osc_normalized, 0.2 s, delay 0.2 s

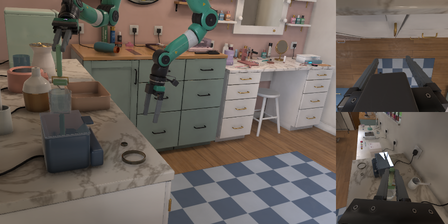R 391 221 1165, 39 79 -48, 90 -44 0, 15. L 34 199 875, 15 0 -99, 0 -100 0, 80. Base. Camera 602 1260 1349, -49 -80 -35, -86 50 7

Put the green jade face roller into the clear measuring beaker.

[0.016, -0.005, -0.122, 0.000, 0.000, 0.000, 0.80, 0.000, 0.000, 0.000, 0.000, 0.000, 0.000, -1.00, 0.000, 0.000, 0.000]
